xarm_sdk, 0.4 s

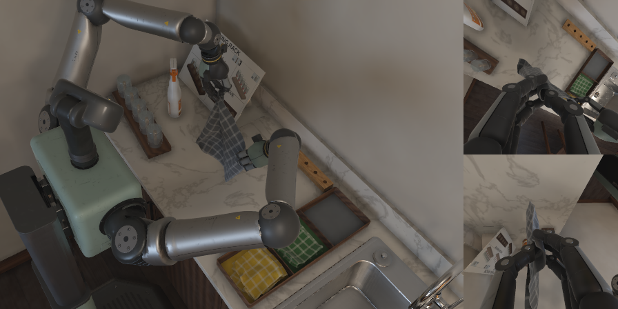R 524 -87 1194, -12 58 -81, -99 -13 6, 0, tips 0 -8 145, 23 -3 145, 0 10 148, -23 -1 145. L 546 100 1328, 20 -5 -98, 46 -88 14, 0, tips 0 5 146, 23 1 146, 0 -11 149, -23 1 146. Base. Camera -126 -766 2320, 42 49 -76, 81 -59 8
right.set_servo_cartesian([524.4, -87.5, 1194.4, 176.1, 36.0, -84.8])
right.set_gripper_position(1)
right.move_thumb(0.0, -8.0, 145.4)
right.move_index(23.0, -3.5, 144.8)
right.move_middle(0.0, 9.8, 148.2)
right.move_ring(-23.0, -0.9, 144.9)
left.set_servo_cartesian([545.6, 99.8, 1327.8, 171.7, -8.7, 28.9])
left.set_gripper_position(0)
left.move_thumb(0.0, 4.8, 145.7)
left.move_index(23.0, 1.5, 146.1)
left.move_middle(0.0, -10.9, 149.3)
left.move_ring(-23.0, 1.3, 145.7)
base.move(0.0, 0.0, 0.0)

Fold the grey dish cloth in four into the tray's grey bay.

right.set_servo_cartesian([532.0, -97.6, 1203.4, 176.6, 29.3, -85.9])
right.set_gripper_position(0)
right.move_thumb(0.0, 0.5, 141.3)
right.move_index(23.0, -3.0, 145.4)
right.move_middle(0.0, 0.1, 144.6)
right.move_ring(-23.0, -1.4, 144.6)
left.set_servo_cartesian([549.0, 107.6, 1312.0, 173.7, -6.5, 44.0])
left.move_thumb(0.0, -0.7, 143.2)
left.move_index(23.0, 2.2, 145.8)
left.move_middle(0.0, -2.0, 146.1)
left.move_ring(-23.0, 1.7, 146.0)
base.move(0.0, -0.1, 0.0)
